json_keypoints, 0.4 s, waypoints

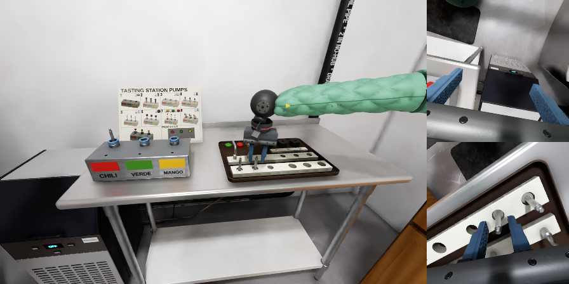R 657 -226 998, 0 0 -100, 31 95 0, 32. L 485 515 1201, 0 0 -100, 0 100 0, 110. Base. Head -6 27. Camera 149 -8 1343, 88 -9 -46, -10 -99 0
{"right": {"points": [657.0, -225.7, 1118.4, 648.8, -250.8, 998.4, 665.4, -201.0, 998.3]}, "left": {"points": [484.8, 514.7, 1320.7, 484.8, 579.8, 1200.7, 484.7, 449.8, 1200.7]}, "base": [0.0, 0.0, 0.000], "head": [-0.105, 0.473]}

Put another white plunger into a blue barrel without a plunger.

{"right": {"points": [657.0, -225.5, 1118.3, 653.9, -235.5, 998.3, 660.3, -216.1, 998.3]}, "left": {"points": [484.8, 514.9, 1320.6, 484.8, 580.0, 1200.6, 484.7, 450.0, 1200.6]}, "base": [-0.1, 0.2, 0.000], "head": [-0.102, 0.472]}
